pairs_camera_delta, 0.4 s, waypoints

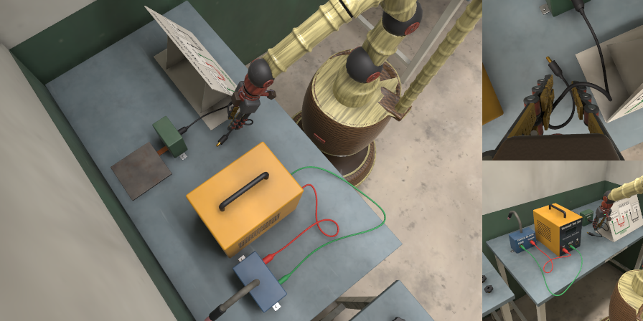R -27 -141 1337, -31 41 86, -25 -91 34, 31. Base. Camera 2136, -4 -34 -94

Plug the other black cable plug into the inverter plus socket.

position x=-31 y=+32 z=+35 rotation rx=-2.0 ry=-6.8 rz=-10.9 | base forward=+0 left=+0 turn_left=+0.0
